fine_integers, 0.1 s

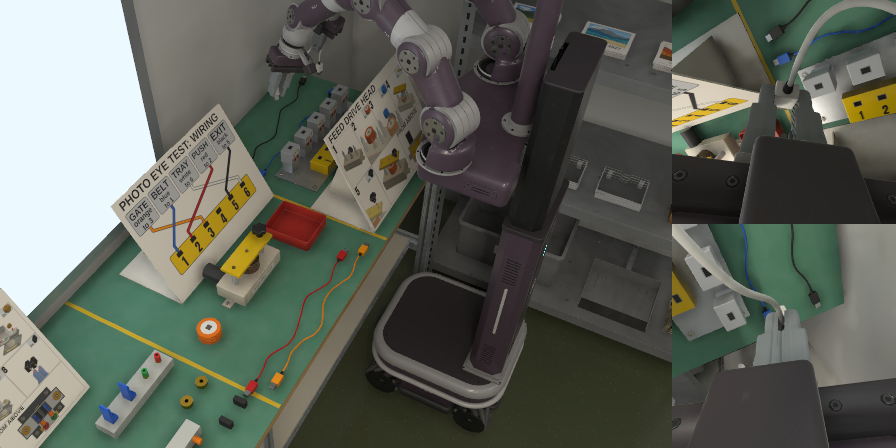R 576 -142 244, 30 -2 -96, 95 -10 30, 3. L 562 103 256, 26 19 -95, -57 -76 -31, 17. Base. Camera -299 1451 1456, 31 -61 -73, -89 -46 1
57630,-14154,24382,21580,19518,3053,316,56215,10286,25611,-27050,9268,-2686,1701,0,0,0

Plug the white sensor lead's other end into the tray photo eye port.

59586,-15808,23075,21107,19803,3146,40,57661,9572,24807,-26252,10267,-2597,19,-9,2,1
